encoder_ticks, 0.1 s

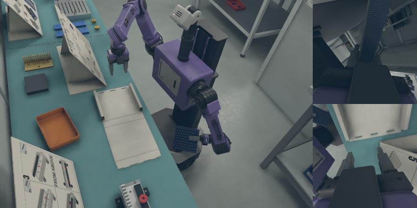R joints 161 13 50 86 13 -111 4, 418 -55 969, 0 0 -100, 98 -20 0, 61. L joints -2 45 52 78 107 -110 -52, -13 186 361, 70 -67 -25, 64 43 64, 28. Torso joints 463. Base. Camera 848 800 1820, -42 -51 -75, -83 54 10
3880,2200,2616,3030,2200,786,2096,61,2030,2556,2638,2932,3270,798,1461,28,463,0,0,2048

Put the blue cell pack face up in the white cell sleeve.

3880,2201,2615,3031,2198,787,2096,61,2023,2559,2653,2908,3265,749,1398,18,464,0,0,2048
